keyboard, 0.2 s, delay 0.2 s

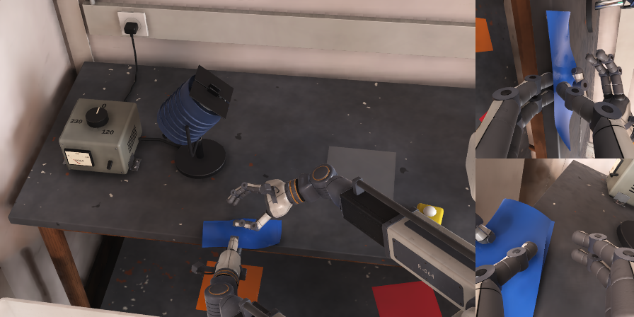R -84 1421 1162, -90 43 2, -14 -34 93, 40, tips 0 -29 145, 12 28 146, -12 28 146. L -91 1444 1069, 9 42 90, 18 -90 40, 0, tips 0 10 147, 12 -8 149, -12 -6 148. Camera 1453, -4 73 69, 100 6 0

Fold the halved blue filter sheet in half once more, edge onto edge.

R> d10 L> x1
